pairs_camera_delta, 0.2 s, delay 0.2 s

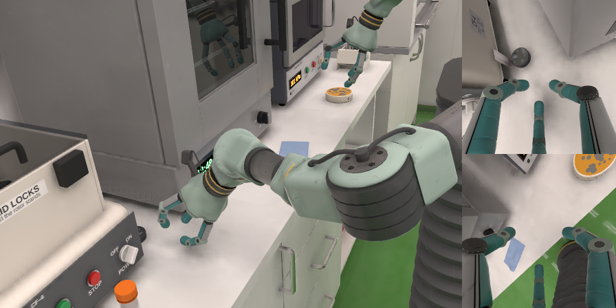R 316 -231 1273, -33 76 56, 88 46 -10, 87, tips 0 -51 147, 44 25 147, -45 26 147. L -103 145 896, -51 60 62, 40 -47 79, 39, tips 0 28 147, 24 -14 146, -24 -14 146. Camera 582, -9 -88 -47

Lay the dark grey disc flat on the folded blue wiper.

R: position x=+0 y=+0 z=+0 grip=-1 thumb thumb_x=+0 thumb_y=+0 thumb_z=+0 index index_x=+0 index_y=+0 index_z=+0 middle middle_x=+0 middle_y=+0 middle_z=+0 | L: position x=-60 y=-18 z=+11 rotation rx=+0.3 ry=-1.2 rz=+3.6 grip=+1 thumb thumb_x=+0 thumb_y=+0 thumb_z=+0 index index_x=+1 index_y=+0 index_z=+0 middle middle_x=-1 middle_y=+0 middle_z=+0
